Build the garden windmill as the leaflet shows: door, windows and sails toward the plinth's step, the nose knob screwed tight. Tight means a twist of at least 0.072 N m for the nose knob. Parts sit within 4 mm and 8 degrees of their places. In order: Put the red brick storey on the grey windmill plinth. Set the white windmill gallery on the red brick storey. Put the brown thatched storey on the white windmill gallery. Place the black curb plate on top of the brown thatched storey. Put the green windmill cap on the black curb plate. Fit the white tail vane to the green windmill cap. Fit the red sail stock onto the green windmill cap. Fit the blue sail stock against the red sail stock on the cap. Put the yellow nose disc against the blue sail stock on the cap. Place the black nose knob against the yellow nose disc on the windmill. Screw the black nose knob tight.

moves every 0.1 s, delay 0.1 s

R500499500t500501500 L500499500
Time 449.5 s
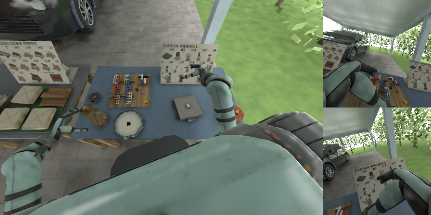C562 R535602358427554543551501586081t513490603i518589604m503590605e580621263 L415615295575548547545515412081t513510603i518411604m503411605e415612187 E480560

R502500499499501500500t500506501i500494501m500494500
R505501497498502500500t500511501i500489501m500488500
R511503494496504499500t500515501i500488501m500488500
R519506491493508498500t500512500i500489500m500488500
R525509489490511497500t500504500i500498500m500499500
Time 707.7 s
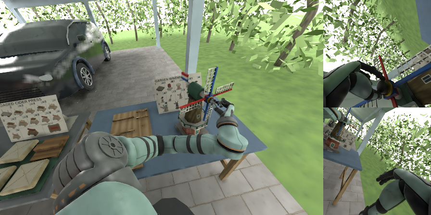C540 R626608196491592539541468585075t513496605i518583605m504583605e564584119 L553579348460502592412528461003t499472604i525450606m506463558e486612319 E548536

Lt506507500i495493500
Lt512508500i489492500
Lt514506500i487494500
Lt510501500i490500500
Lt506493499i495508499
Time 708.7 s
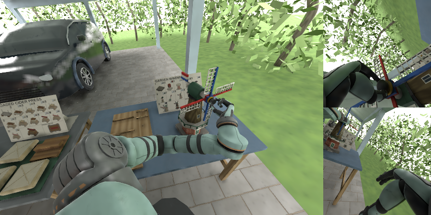C540 R626608196491592539541468585075t513496605i518583605m504583605e564584119 L553579348460502592412528461011t512478604i513445605m506463558e487612319 E548536

Li504513496
Lt499485497i504514496
Lt500485497
Lt501485498i501515496
Lt503485498
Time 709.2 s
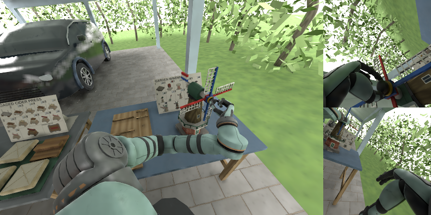C540 R626608196491592539541468585075t513496605i518583605m504583605e564584119 L553579348460502592412528461008t504475604i520447606m506463558e486612319 E548536

Lt504485498i499514496
Lt497500500i504501499
Lt496503500i505498499
L498499501t497505500i502497499
Lt503507500i497494500
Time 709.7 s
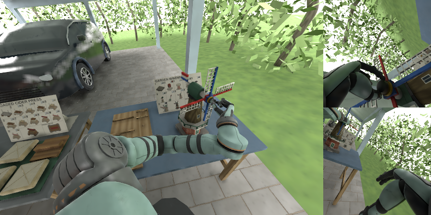C540 R626608196491592539541468585075t513496605i518583605m504583605e564584119 L553579348460502592412528461004t499473604i527449605m506463558e486612319 E548536

Lt509508500i490493500
Lt514507500i487493500
Lt512503500i489497500
Lt508496499i494504499
Lt503489498i498512498
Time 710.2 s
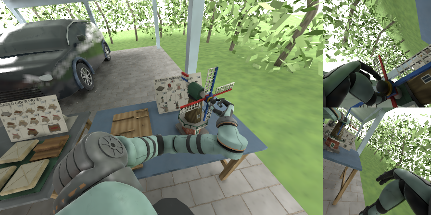C540 R626608196491592539541468585075t513496605i518583605m504583605e564584119 L553579348460502592412528461017t510482604i515441605m506463558e486612319 E548536

Lt502485497i501515497
Lt499487497i502514497
Lt498487497
Li503513496
Lt498486497
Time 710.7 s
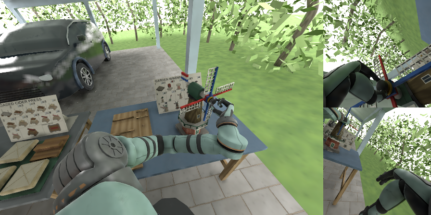C540 R626608196491592539541468585075t513496605i518583605m504583605e564584119 L553579348460502592412528461011t511478604i514446605m506463558e486612319 E548536

Lt498485497i504514496
Lt498484497
Lt499484497i502515496
Lt501484498i500515496
hold
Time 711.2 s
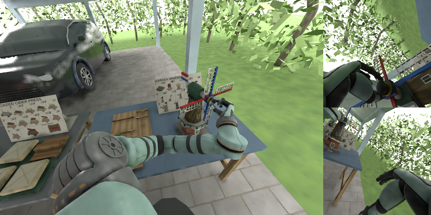C540 R626608196491592539541468585075t513496605i518583605m504583605e564584119 L553579348460502592412528461008t504476604i520447605m506463558e486612319 E548536

Lt497498500i504502499
Lt496501500i505499500
Lt496502500
Lt500504500i500496500
Lt506507500i493493500
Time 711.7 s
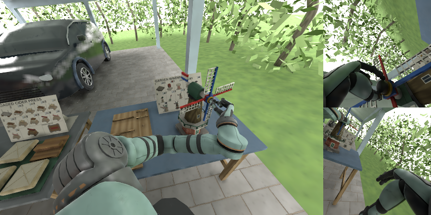C540 R626608196491592539541468585075t513496605i518583605m504583605e564584119 L553579348460502592412528461006t498475604i527449606m506463558e486612319 E548536

Lt513507500i488493500
Lt513506500i487495500
Lt510500499i492501499
Lt505492498i497509498
Lt502485497i500514497
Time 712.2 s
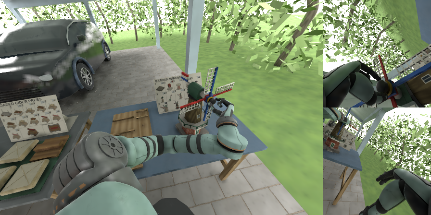C540 R626608196491592539541468585075t513496605i518583605m504583605e564584119 L553579348460502592412528461017t511482604i514441605m506463558e486612319 E548536

Lt498486497i501514497
Li502513497
Lt498487497i503513496
Lt499486497i504513496
Lt499485497i504514496
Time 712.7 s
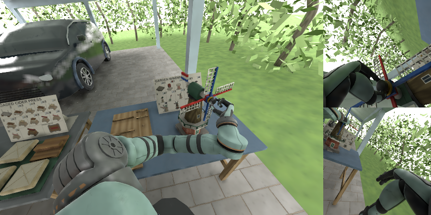C540 R626608196491592539541468585075t513496605i518583605m504583605e564584119 L553579348460502592412528461011t510478604i514446605m506463558e486612319 E548536

Lt499484497i503514496
Li502514496
Lt501484498i500515496
hold
Lt497498501i503503500
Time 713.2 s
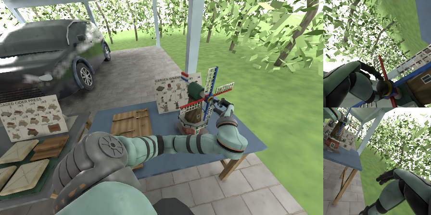C540 R626608196491592539541468585075t513496605i518583605m504583605e564584119 L553579348460502592412528461006t503474604i522448606m506463558e486612319 E548536

Lt497500500i504500499
Lt496502500i505498499
Lt499503500i502497500
Lt504506500i496494500
Lt510508500i489493500
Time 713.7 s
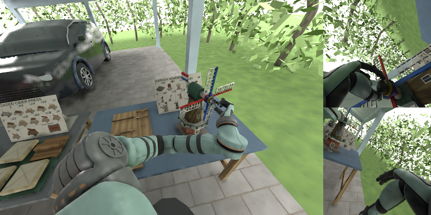C540 R626608196491592539541468585075t513496605i518583605m504583605e564584119 L553579348460502592412528461007t498475604i528448605m506463558e486612319 E548536

Lt513507500i486494500
Lt511503500i489498500
Lt507495499i495506499
Lt503487497i499513497
Lt502484497i502515497
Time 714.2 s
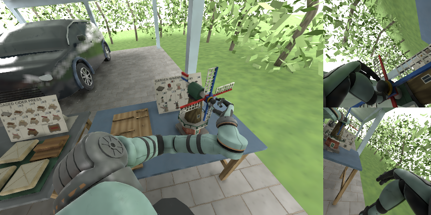C540 R626608196491592539541468585075t513496605i518583605m504583605e564584119 L553579348460502592412528461016t512481604i513442605m506463558e486612319 E548536

Lt498487497i502513497
Lt498487497
Lt498487497i503513496
Lt499486497i504514496
Lt499485497i504514496
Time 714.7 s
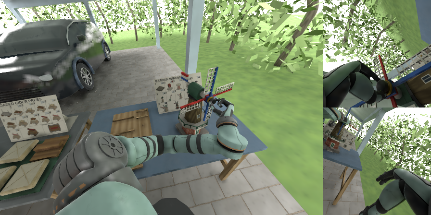C540 R626608196491592539541468585075t513496605i518583605m504583605e564584119 L553579348460502592412528461011t510478604i513446605m506463558e486612319 E548536

Lt499484497i503514496
Li501515496
Lt502485498
Li498515495
Lt497500500i503502499
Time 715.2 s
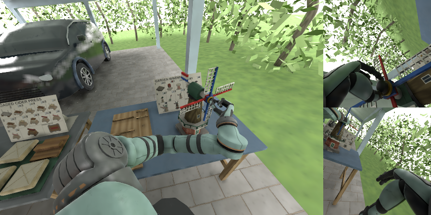C540 R626608196491592539541468585075t513496605i518583605m504583605e564584119 L553579348460502592412528461005t502473604i522449606m506463558e486612319 E548536

Lt496502500i505499499
Lt497503500i504497500
Lt502506500i499495500
Lt508507500i492493500
Lt513507500i487493500
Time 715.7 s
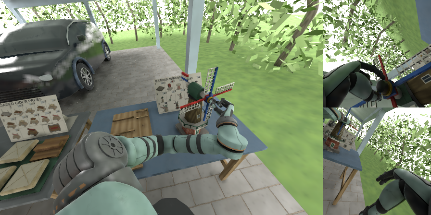C540 R626608196491592539541468585075t513496605i518583605m504583605e564584119 L553579348460502592412528461007t497475604i528448605m506463558e486612319 E548536

Lt513504500i488496500
Lt509498500i493502500
Lt504491498i497510498
Lt502485497i500515497
Lt499486497i502514496
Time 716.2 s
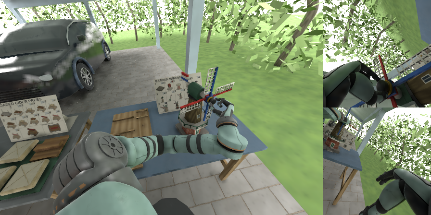C540 R626608196491592539541468585075t513496605i518583605m504583605e564584119 L553579348460502592412528461015t512480604i514442605m506463558e486612319 E548536

Lt498487497
hold
Lt498486497i503514496
Lt498485497i504514496
Lt498485497
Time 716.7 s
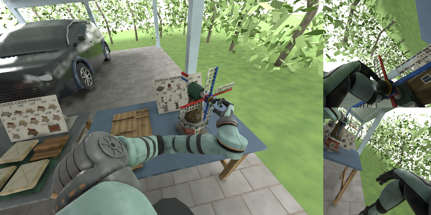C540 R626608196491592539541468585075t513496605i518583605m504583605e564584119 L553579348460502592412528461011t509478604i515445605m506463558e486612319 E548536

Lt499484497i502515496
Lt501484498i501515496
hold
Lt497498500i503503499
Lt495501500i503500500
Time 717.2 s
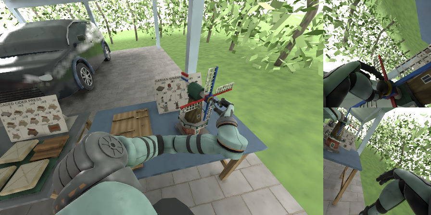C540 R626608196491592539541468585075t513496605i518583605m504583605e564584119 L553579348460502592412528461005t502473604i524449606m506463558e486612319 E548536

Lt495503500i503498500
Lt499504500i500496500
Lt506506500i495494500
Lt512507500i489493500
Lt514506500i487494500
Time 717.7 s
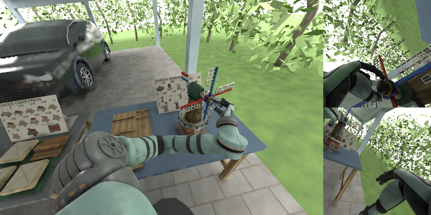C540 R626608196491592539541468585075t513496605i518583605m504583605e564584119 L553579348460502592412528461010t498477604i526446605m506463558e486612319 E548536

Lt510501499i490499499
Lt506494499i496507499
Lt503487497i500514497
Lt502485497i501515497
Lt499487497i502513496
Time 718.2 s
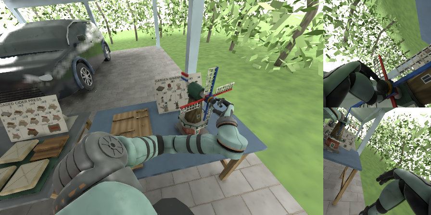C540 R626608196491592539541468585075t513496605i518583605m504583605e564584119 L553579348460502592412528461012t512479604i513445605m506463558e486612319 E548536

Lt498487497i503513496
Lt498486497
Lt498486497i504513496
Lt498485497i503514496
Lt499484497i503514496
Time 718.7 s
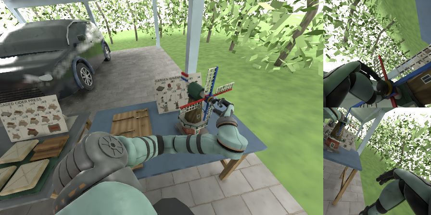C540 R626608196491592539541468585075t513496605i518583605m504583605e564584119 L553579348460502592412528461011t508477604i516446605m506463558e486612319 E548536

Li501515496
Lt502484498
Li497514496
Lt497500501i503501500
Lt495503500i504498500
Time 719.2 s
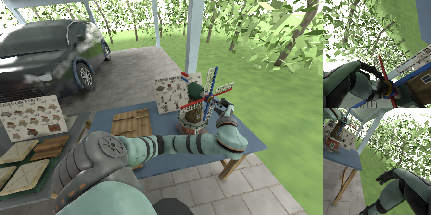C540 R626608196491592539541468585075t513496605i518583605m504583605e564584119 L553579348460502592412528461004t501472604i524450606m506463558e486612319 E548536

Lt497504500i503497500
Lt503506500i498494500
Lt510508500i491493500
Lt514507500i487494500
Lt512503500i488497500
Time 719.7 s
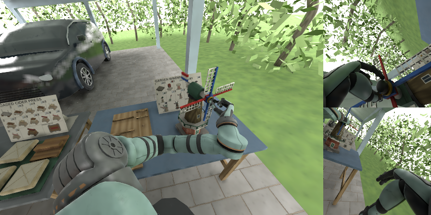C540 R626608196491592539541468585075t513496605i518583605m504583605e564584119 L553579348460502592412528461010t499477604i526446606m506463558e486612319 E548536

Lt507496499i493504499
Lt503489498i498512498
Lt502485497i501515497
Lt499487497i502514496
Li503513496
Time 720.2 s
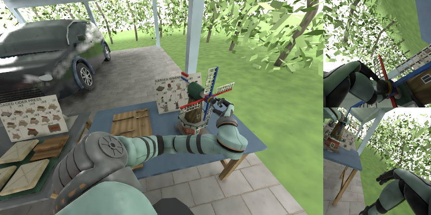C540 R626608196491592539541468585075t513496605i518583605m504583605e564584119 L553579348460502592412528461012t512478604i513445605m506463558e486612319 E548536

Lt498487497
Lt498486497i504513496
Lt498485497
Lt499485497i503514496
Lt500484498i502515496
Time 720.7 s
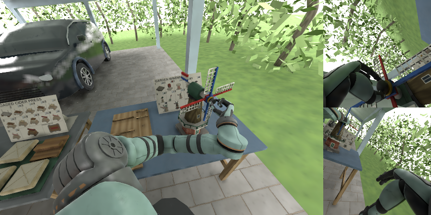C540 R626608196491592539541468585075t513496605i518583605m504583605e564584119 L553579348460502592412528461010t507477604i517446606m506463558e486612319 E548536

Li501515496
Lt503485498i499515496
Lt497499500i503502500
Lt496502500i505499499
Lt496503500i504498499
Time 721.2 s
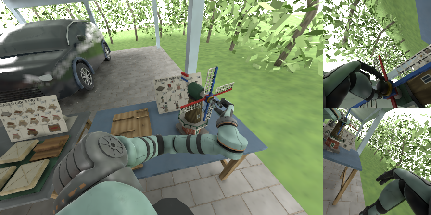C540 R626608196491592539541468585075t513496605i518583605m504583605e564584119 L553579348460502592412528461004t500472604i524449606m506463558e486612319 E548536

Lt500505500i500496499
Lt507507500i493493500
Lt513507500i488493500
Lt514506500i487495500
Lt510500500i492501500
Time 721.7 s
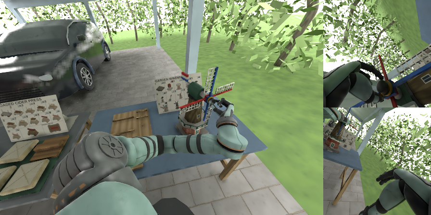C540 R626608196491592539541468585075t513496605i518583605m504583605e564584119 L553579348460502592412528461014t503480604i521443605m506463558e486612319 E548536

Lt505492499i497509499
Lt502485497i500515497
Lt498485497i501514497
Li502513497
Li503513496
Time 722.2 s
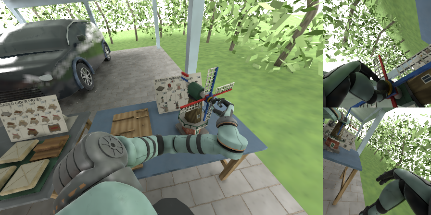C540 R626608196491592539541468585075t513496605i518583605m504583605e564584119 L553579348460502592412528461012t512478604i513445605m506463558e486612319 E548536

Lt499486497i504513496
Lt499485497i504514496
Lt499484497i504514496
Lt500484497
Lt501484497i501515495
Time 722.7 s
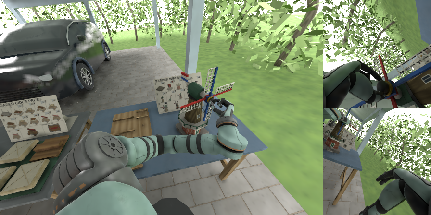C540 R626608196491592539541468585075t513496605i518583605m504583605e564584119 L553579348460502592412528461009t506476604i519447606m506463558e486612319 E548536

hold
Lt497498500i503503500
Lt497501500i503500500
Lt496503501i504498500
Lt499504500i502497499
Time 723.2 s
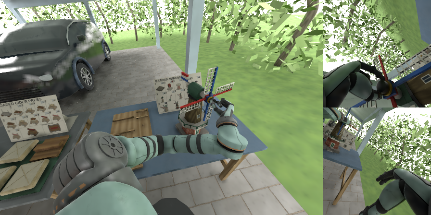C540 R626608196491592539541468585075t513496605i518583605m504583605e564584119 L553579348460502592412528461005t499473604i526449606m506463558e486612319 E548536

Lt504506500i496494500
Lt511507500i490493500
Lt514507500i486494500
Lt511503500i489499500
Lt506495499i494506499
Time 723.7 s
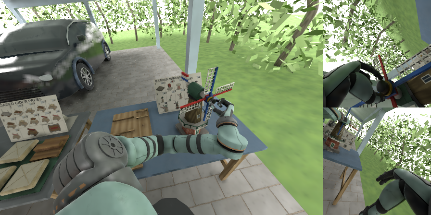C540 R626608196491592539541468585075t513496605i518583605m504583605e564584119 L553579348460502592412528461016t506481605i519442605m506463558e486612319 E548536

Lt503487498i499513498
Lt502484497i501515497
Lt498487497i502513497
Lt498487496i503513496
Lt498486497i504513496
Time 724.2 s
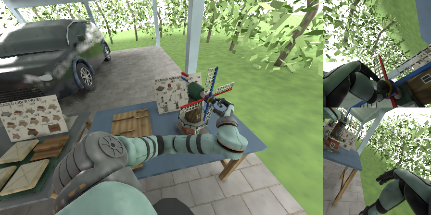C540 R626608196491592539541468585075t513496605i518583605m504583605e564584119 L553579348460502592412528461011t512478604i513445605m506463558e486612319 E548536

Lt498486497
Lt498485497i503514496
Lt499484497i503514496
Lt500484497i502515496
Lt501484498
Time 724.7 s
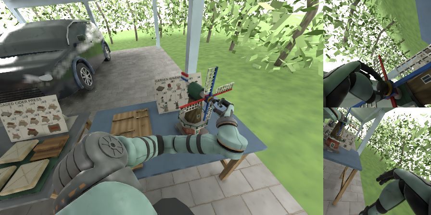C540 R626608196491592539541468585075t513496605i518583605m504583605e564584119 L553579348460502592412528461009t505476604i519447606m506463558e486612319 E548536

Lt503485498i498515496
Lt497499500i503502499
Lt496502500i505499500
Li503497499
Lt501505500i498495500
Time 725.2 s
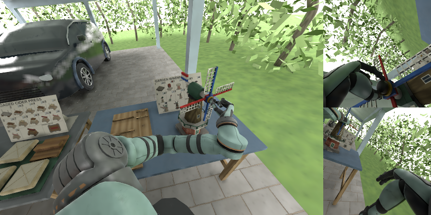C540 R626608196491592539541468585075t513496605i518583605m504583605e564584119 L553579348460502592412528461005t499474604i526449606m506463558e486612319 E548536

Lt508507500i492493500
Lt513507500i487493500
Lt513505500i488497500
Lt509498499i493503499
Lt505491498i498510498
